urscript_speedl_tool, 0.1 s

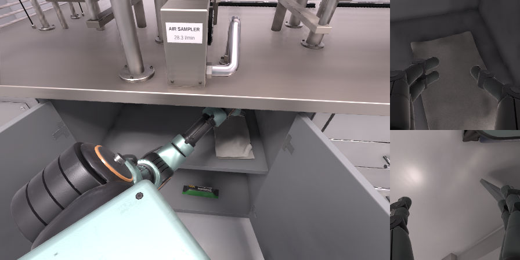R 364 672 -86, 0 100 0, -64 0 76, 126, tips 0 -75 146, 12 74 147, -12 74 147. L 160 529 659, 25 69 67, 93 0 -36, 45, tips 0 32 146, 12 -31 146, -12 -31 147. Head 50 44. Camera 1021, 0 70 72, 100 0 0

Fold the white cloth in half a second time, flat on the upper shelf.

speedl(in_tool([0.000, 0.000, 0.000, 0.00, 0.00, 0.00]), a=5) # right
rq_move(0) # right
set_thumb([0.000, 0.000, 0.000]) # right
set_index([0.000, 0.000, 0.000]) # right
set_middle([0.000, 0.000, 0.000]) # right
speedl(in_tool([-0.116, 0.115, -0.087, -0.04, -0.05, 0.22]), a=5) # left
rq_move(163) # left
set_thumb([0.000, 0.000, 0.000]) # left
set_index([0.000, 0.000, 0.000]) # left
set_middle([0.000, 0.000, 0.000]) # left
set_head([0.00, 0.00])
